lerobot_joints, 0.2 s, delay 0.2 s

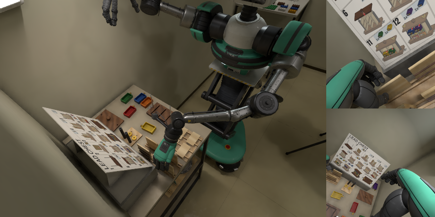R joints 126 48 -63 80 -99 112 -151, 472 -282 1389, 0 0 -100, 100 0 0, 96, tips 15 -12 123, 21 106 124, 4 106 125, -13 107 122, -28 104 102. L joints 74 9 -68 57 33 -69 54, 675 28 913, 0 0 -100, -99 -10 0, 23, tips 15 -28 124, 21 -66 125, 4 -66 126, -12 -67 122, -28 -68 109. Torso joints 280. Base. Camera 862 297 1672, -41 -48 -78, -67 74 -9
{"right_j1.pos": 125.8, "right_j2.pos": 48.2, "right_j3.pos": -62.6, "right_j4.pos": 80.2, "right_j5.pos": -98.6, "right_j6.pos": 111.6, "right_j7.pos": -150.7, "right_grip.pos": 100, "right_thumb_x.pos": 15.0, "right_thumb_y.pos": -12.0, "right_thumb_z.pos": 123.1, "right_index_x.pos": 21.1, "right_index_y.pos": 105.6, "right_index_z.pos": 124.2, "right_middle_x.pos": 3.9, "right_middle_y.pos": 106.2, "right_middle_z.pos": 125.3, "right_ring_x.pos": -12.5, "right_ring_y.pos": 106.7, "right_ring_z.pos": 121.6, "right_little_x.pos": -28.1, "right_little_y.pos": 104.4, "right_little_z.pos": 102.2, "left_j1.pos": 73.5, "left_j2.pos": 8.7, "left_j3.pos": -67.7, "left_j4.pos": 56.9, "left_j5.pos": 32.9, "left_j6.pos": -69.5, "left_j7.pos": 53.6, "left_grip.pos": 24, "left_thumb_x.pos": 14.9, "left_thumb_y.pos": -28.0, "left_thumb_z.pos": 124.2, "left_index_x.pos": 20.9, "left_index_y.pos": -65.9, "left_index_z.pos": 125.4, "left_middle_x.pos": 4.1, "left_middle_y.pos": -66.1, "left_middle_z.pos": 125.7, "left_ring_x.pos": -12.4, "left_ring_y.pos": -66.5, "left_ring_z.pos": 121.6, "left_little_x.pos": -27.8, "left_little_y.pos": -68.4, "left_little_z.pos": 109.3, "t1.pos": 280.2, "forward.pos": 0.0, "left.pos": 0.0, "turn_left.pos": 0.0}

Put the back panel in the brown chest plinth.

{"right_j1.pos": 125.8, "right_j2.pos": 48.2, "right_j3.pos": -62.6, "right_j4.pos": 80.2, "right_j5.pos": -98.6, "right_j6.pos": 111.6, "right_j7.pos": -150.7, "right_grip.pos": 100, "right_thumb_x.pos": 14.9, "right_thumb_y.pos": -11.9, "right_thumb_z.pos": 123.1, "right_index_x.pos": 21.1, "right_index_y.pos": 105.6, "right_index_z.pos": 124.3, "right_middle_x.pos": 3.9, "right_middle_y.pos": 106.2, "right_middle_z.pos": 125.3, "right_ring_x.pos": -12.6, "right_ring_y.pos": 106.7, "right_ring_z.pos": 121.6, "right_little_x.pos": -28.1, "right_little_y.pos": 104.3, "right_little_z.pos": 102.2, "left_j1.pos": 73.0, "left_j2.pos": 8.5, "left_j3.pos": -67.9, "left_j4.pos": 56.3, "left_j5.pos": 32.4, "left_j6.pos": -68.7, "left_j7.pos": 53.8, "left_grip.pos": 24, "left_thumb_x.pos": 15.0, "left_thumb_y.pos": -28.0, "left_thumb_z.pos": 124.5, "left_index_x.pos": 20.9, "left_index_y.pos": -65.6, "left_index_z.pos": 125.6, "left_middle_x.pos": 4.1, "left_middle_y.pos": -66.5, "left_middle_z.pos": 125.8, "left_ring_x.pos": -12.4, "left_ring_y.pos": -66.5, "left_ring_z.pos": 121.6, "left_little_x.pos": -27.7, "left_little_y.pos": -68.3, "left_little_z.pos": 109.3, "t1.pos": 280.2, "forward.pos": 0.1, "left.pos": 0.0, "turn_left.pos": 0.0}
